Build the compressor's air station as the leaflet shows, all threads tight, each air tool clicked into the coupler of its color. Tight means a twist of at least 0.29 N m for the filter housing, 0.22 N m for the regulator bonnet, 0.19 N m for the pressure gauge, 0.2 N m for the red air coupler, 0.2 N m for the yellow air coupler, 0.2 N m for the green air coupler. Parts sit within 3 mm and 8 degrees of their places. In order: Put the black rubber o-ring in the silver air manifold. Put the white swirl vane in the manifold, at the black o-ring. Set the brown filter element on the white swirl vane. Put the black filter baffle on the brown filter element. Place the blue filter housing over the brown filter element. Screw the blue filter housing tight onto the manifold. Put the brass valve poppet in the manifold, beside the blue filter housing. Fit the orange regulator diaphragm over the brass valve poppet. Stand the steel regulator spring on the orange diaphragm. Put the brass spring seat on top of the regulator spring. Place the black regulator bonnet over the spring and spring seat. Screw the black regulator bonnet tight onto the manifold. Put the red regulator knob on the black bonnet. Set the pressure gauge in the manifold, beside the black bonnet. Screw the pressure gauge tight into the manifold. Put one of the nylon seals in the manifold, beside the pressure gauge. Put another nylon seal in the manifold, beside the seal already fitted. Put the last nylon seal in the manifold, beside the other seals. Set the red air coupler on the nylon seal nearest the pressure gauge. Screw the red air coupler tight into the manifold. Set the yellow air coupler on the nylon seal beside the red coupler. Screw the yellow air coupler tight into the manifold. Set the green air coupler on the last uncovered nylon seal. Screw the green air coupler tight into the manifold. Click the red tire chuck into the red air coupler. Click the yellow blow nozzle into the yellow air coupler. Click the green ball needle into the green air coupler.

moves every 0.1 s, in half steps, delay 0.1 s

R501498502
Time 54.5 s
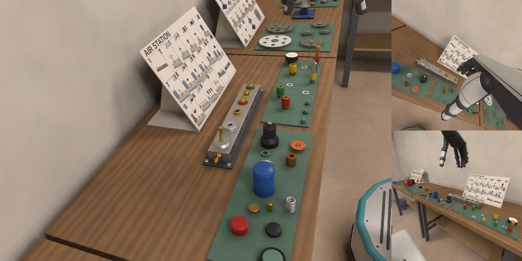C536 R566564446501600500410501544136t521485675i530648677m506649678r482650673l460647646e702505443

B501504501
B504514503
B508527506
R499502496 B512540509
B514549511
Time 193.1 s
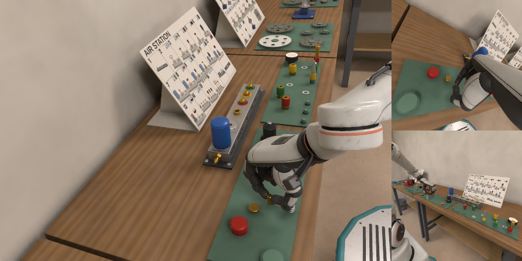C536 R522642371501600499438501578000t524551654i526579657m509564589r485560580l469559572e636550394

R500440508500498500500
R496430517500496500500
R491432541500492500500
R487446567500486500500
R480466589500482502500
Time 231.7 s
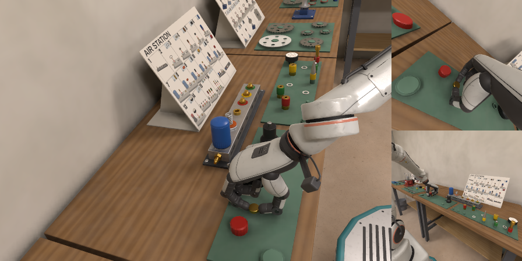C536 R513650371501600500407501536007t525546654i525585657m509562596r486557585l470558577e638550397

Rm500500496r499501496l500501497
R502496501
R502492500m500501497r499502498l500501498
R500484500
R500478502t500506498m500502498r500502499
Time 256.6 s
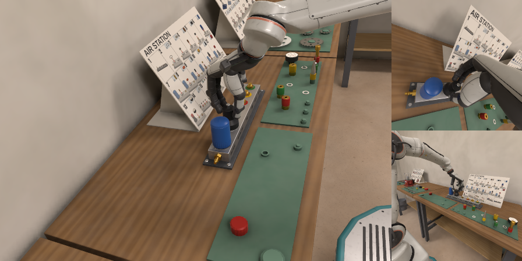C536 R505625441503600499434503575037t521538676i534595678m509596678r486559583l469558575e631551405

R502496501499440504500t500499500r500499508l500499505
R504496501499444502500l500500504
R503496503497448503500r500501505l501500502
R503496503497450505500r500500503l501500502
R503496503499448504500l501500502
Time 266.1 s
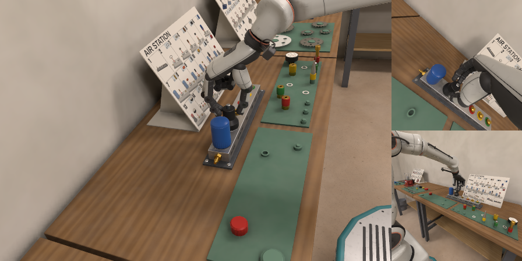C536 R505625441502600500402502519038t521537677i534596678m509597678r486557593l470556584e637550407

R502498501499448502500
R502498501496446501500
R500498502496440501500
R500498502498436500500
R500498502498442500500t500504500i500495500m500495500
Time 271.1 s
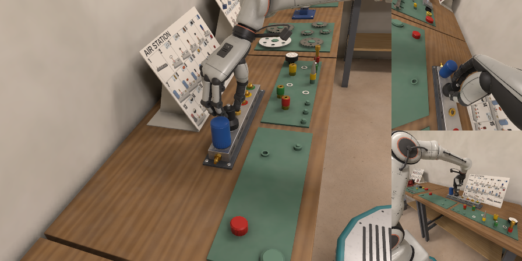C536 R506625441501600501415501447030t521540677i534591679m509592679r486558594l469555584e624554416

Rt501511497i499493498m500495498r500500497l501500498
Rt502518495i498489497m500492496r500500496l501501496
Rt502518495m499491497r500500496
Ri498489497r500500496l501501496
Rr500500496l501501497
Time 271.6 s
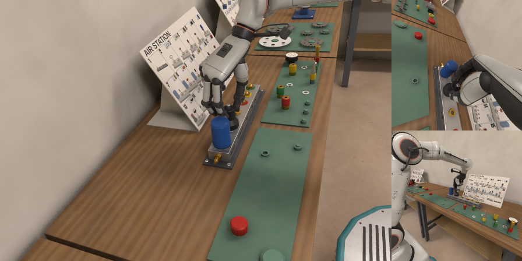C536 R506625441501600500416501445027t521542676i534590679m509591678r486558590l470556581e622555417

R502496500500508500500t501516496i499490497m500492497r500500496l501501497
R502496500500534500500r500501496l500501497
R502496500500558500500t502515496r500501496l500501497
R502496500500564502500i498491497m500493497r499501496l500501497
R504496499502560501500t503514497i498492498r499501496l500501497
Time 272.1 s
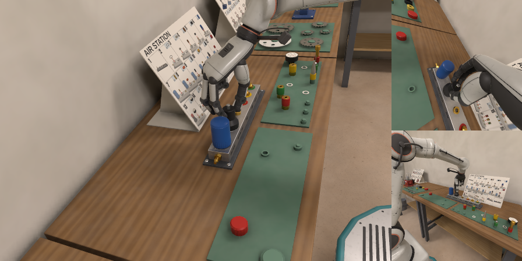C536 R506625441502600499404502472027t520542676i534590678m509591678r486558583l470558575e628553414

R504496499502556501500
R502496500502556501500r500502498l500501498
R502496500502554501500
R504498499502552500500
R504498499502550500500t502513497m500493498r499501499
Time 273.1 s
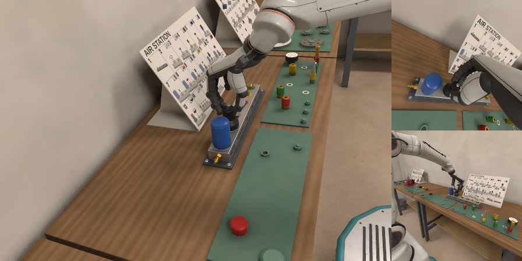C536 R505625441500600498429501570027t521542676i534590679m509591678r485561579l469560572e636550405

R502498500501588498500
R502498500501592498500
R502498500501576496500t501507499i499495499m499496499
R502498500501542496500t500501500i500499500m500499500
R502498500501518496500t500499500i500501500m500501500
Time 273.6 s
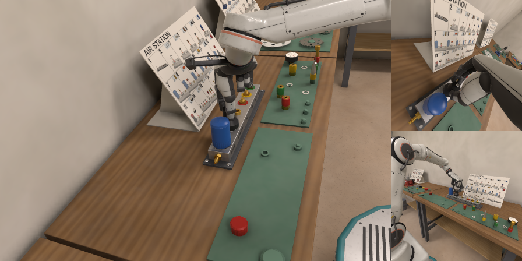C536 R505625442499600499495501600028t521542677i535591679m509592678r485561579l469560572e618555404

R502498501500506498500t500499500i500502500m500502500
R502498501500488498500t500498500i500502500m500502500
R504498501500454498500t500498500i500503500m500502500
R504498501500424500500t500496500i499505500m500503500r500498503l501498503
R504498501499408502500t501498499i499503499m500502499r500499505l500498505
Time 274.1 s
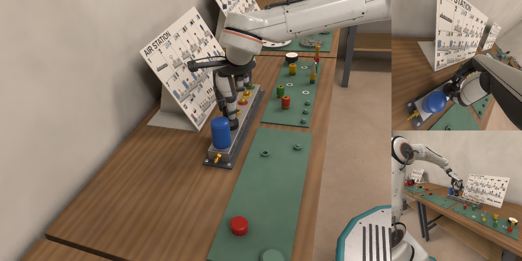C536 R505625441502600499477502597034t520539677i535594679m509595679r485561579l469560572e619555404

R504496501499410502500t501499500r501496507l501497508
R502496501499424504500r500498509l501498507
R502496501499436506500l500500504
R502496501499440504500r500501505l500500502
R505496503499444502500r500500503l501500502
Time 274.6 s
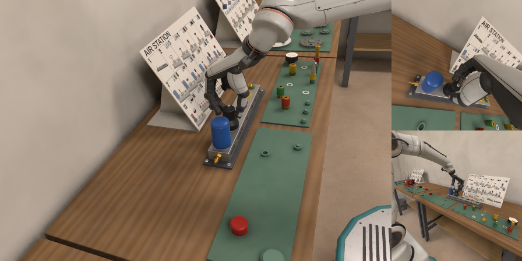C536 R505625441502600500417502556038t521537677i534596678m509596678r486557591l469557581e635550405

R503496503497448503500l501499503
R503496503497448505500
R500496502499448504500r500500501
R500498502499448502500
R500498502498446500500
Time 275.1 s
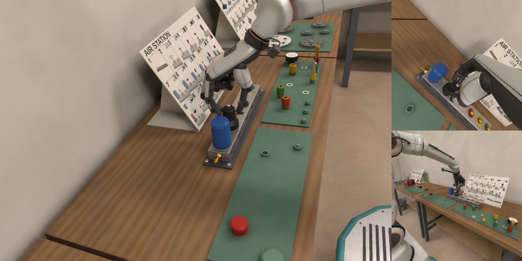C536 R505625441502600501400501510038t521537677i534596678m509596678r486557594l470556584e636550407

R502498501496446501500
R502498501496442501500
R501498504498436500500
R500500502498442500500t500505500i500496500m500496500
R502500500496464501500t500506500i500495500m500495500
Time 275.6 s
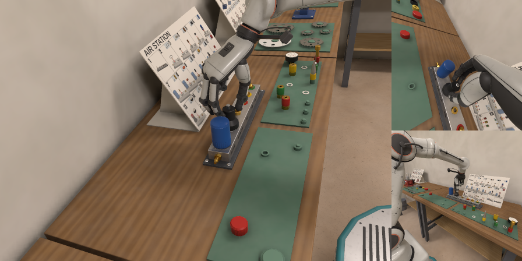C536 R506625441501600502410501456038t521537677i534596678m509596678r486557594l470556584e627553414

R502498501498486499500i500495500
R502496501498494499500t500500499i500495500m500499500
R502498500498506499500t500507498i499496499m499496499r500500499l501500499
R502498500500534500500t501517495i498493497m499492497r500500496l501501496
R504498499500558500500t502525492i498489496m499489495
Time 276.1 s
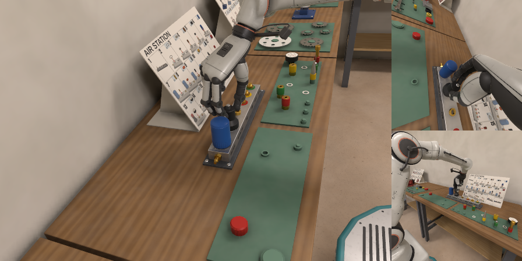C536 R506625441501600500413501451029t521541676i534591678m509592678r486557593l470556584e623555417

R502496500500564502500t503521494i499491497m500491496r500500496l501501496
R502496500502560501500t503523493i498489497m500489496r500500496l501501497
R502496500502556501500t503525493i498488497r500500496l501501497
R502496500502554501500t503524493r500501496l500501497
R502496500502554501500r500501496l500500497
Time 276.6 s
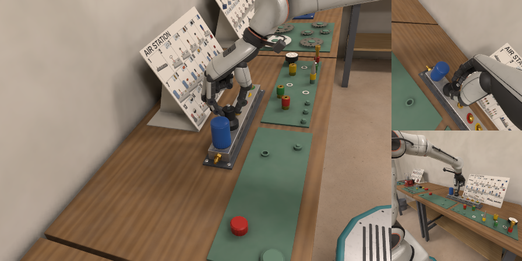C536 R506625441501600499400501504026t521544676i534591678m509592677r486557586l470558578e634550409

R502498500502554500500t503522493i498489497r500501496l500501497
R500498500502550500500t503521494m500490496r500501496l500501497
R500498500502552500500t503519494i498490497
R502498500502556500500m500491496r499502498l500501498
R500498502502560500500t502518495i498491497
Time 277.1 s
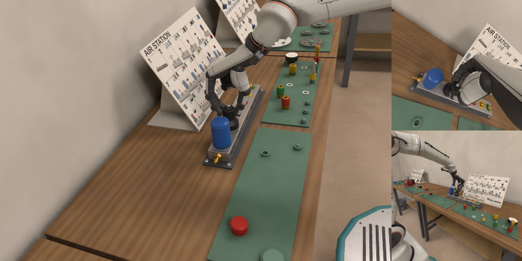C536 R505625441501600498415501552027t521543676i534591678m509592677r486558581l469559573e638550406

R500498502501566498500m499491497r499502499
R500498500501580498500
R500498500501590498500t502520494i498490497r500502499
R500498502501592496500
R502498501501578496500t501512497i499494499m500495498r500501500
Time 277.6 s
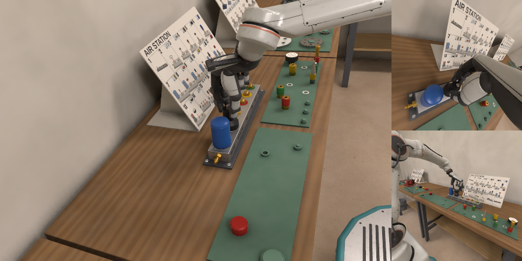C536 R505625441499600498470501595027t521543676i534591678m508591677r486561580l469560572e627552404

R502498501501544496500t500502500i500499500m500499500r500499500
R502498501499516496500t500499500i500501500m500501500
R502498501500506498500t500499500i500502500m500502500
R502498501500490498500t501499500i500502500m500502500
R504498501500452498500t501499500i500503500m500503500
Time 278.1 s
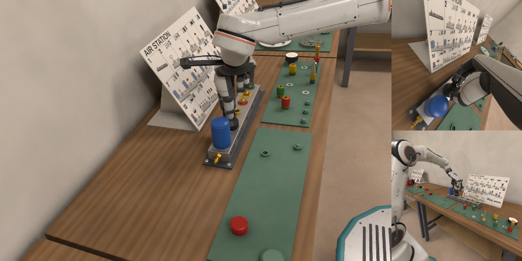C536 R505625442499600499499501600031t521540677i534593678m508593678r486560580l469560572e615557404

R504498501500422500500i500502500
R506498501499410502500t500499499i500501500
R504498499499412502500
R504496501499422502500t500498500r500498503l500499502
R504496501499434504500i500501500r500497509l501497508
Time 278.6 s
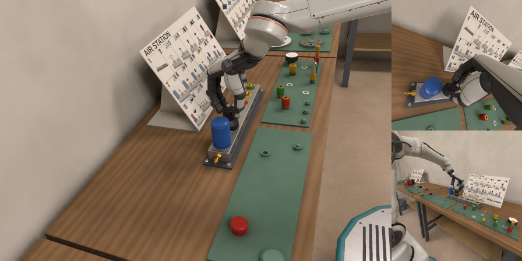C536 R505625441503600499433502575035t522539676i534595678m508595678r486560580l469560572e631551405

R504498501499440504500m500501500r500498508l500498505
R502498501499444504500l501497505
R502498501497446503500r500500503l501498504
R503498503497450503500r500500503
R500498502499450502500r500500503
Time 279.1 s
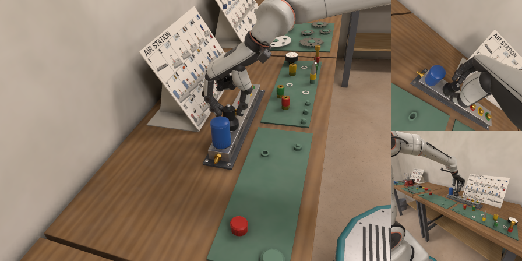C536 R506625441502600500404502529038t521537676i534596678m508596678r486557590l470555581e637550406

R500498502499446502500r500500503l500500502
R502498501497446503500r500500503l500500502
R502498501496446501500m501500500
R500498500498442500500l501501501
R500498500498438500500
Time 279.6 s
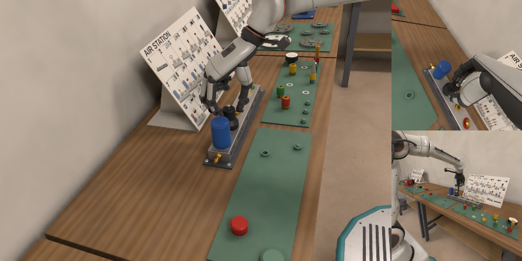C536 R506625441501600501402502479038t522537677i534596678m509596678r486557594l470555584e632551411

R502498501496440501500t500504500i500496500m500497500
R502498500496464499500t500505500i500495500m500495500
R500498500498486499500i500495500
Rt500504500i499500500m499500500
R502498500498506500500t500506498i499497499m500497499r500500499
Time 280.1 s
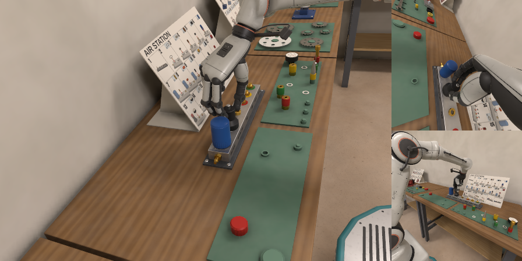C536 R506625441501600501416501446031t522540677i534592678m509593678r486557594l470556584e623555417

R502498500498532500500t501516495i499492497m500493497r500500496l500500497
R502498500500558500500t502523493i499488497m500489496
R504498499500566500500t502518495i499491498m499492497r500500496l501501496
R502496500500560502500t503521494i498490497m499491496r500500496l501501496
R502496500502556501500t504523493i498489497m499489496r500500496
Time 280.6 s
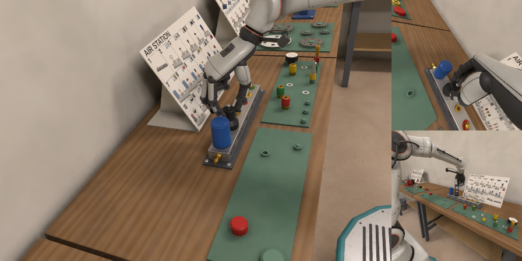C536 R506625441502600499401502484027t520543676i534591678m509592677r486557589l470556580e630552412

R502498500502554501500t504524492i498488496r500501496l500501497
R502496500502554501500t504524493r499501496l500501497
R502498500502552500500r499501496l500501497
R502498500504550499500
R502498500504552499500t503523493i498489497r500501497l500501497
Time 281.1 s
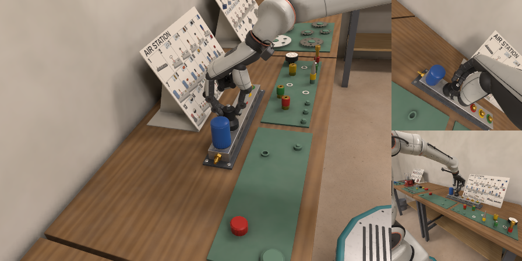C536 R505625441501600498406502534026t521543676i534591677m508591677r486558583l470558575e637550407

R502498500502556500500
R500498500501560498500
R500498500501568498500t503521494m500491497r500502499
R500498500501580498500
R500498500501588498500
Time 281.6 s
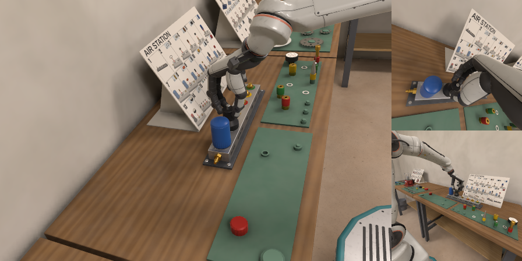C536 R505625441500600498440502580027t521543676i534591678m508591677r486560580l469559573e634550405

R500498502501590496500t503521494r499501499
R500498502501576496500t502513496i499494498m500495498
R500498502501544496500t500503500i500499500m500499500r500499500
R502498501501516496500t500499500i500501500m500501500r501500500
R502498501500506498500i500502500m500502500
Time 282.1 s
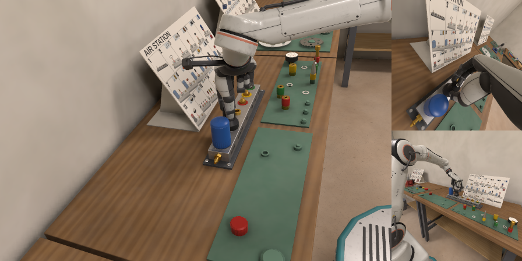C536 R505625442499600499498501600029t520541677i534591678m509591677r486560580l469559573e616556404

Rt501499500i500503500m500502500
Rt501499500i500503500m500503500
Rt501498500m500502500
Rt501499499
hold
R502498501500486500500t500499500m500501500r499500504l500498505
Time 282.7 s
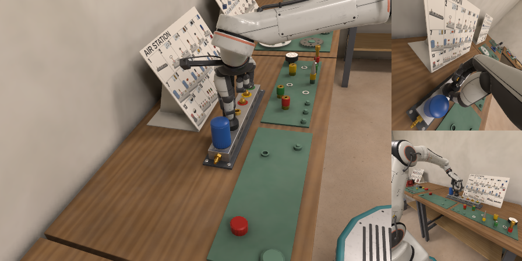C536 R505625442500600499500501600035t522538676i535595678m509595677r487560580l469559572e615557404

R502498501500452500500i499501500r499498505
R504498501500424500500r499497510l501498508
R506496499499410502500
R506496499499410502500r500499506l501499506
R504494501499424504500r500500503l500500502
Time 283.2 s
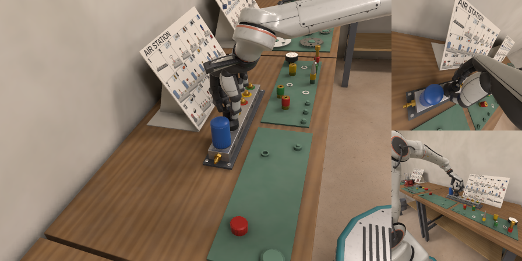C536 R505626442502600499452502588037t522537676i534596678m509596677r486557590l470556581e628552404

R502496501499436504500m500501500r500500503l500500502
R504496501499440504500
R504496501499442504500
R502496501499446504500
R500498502499448502500
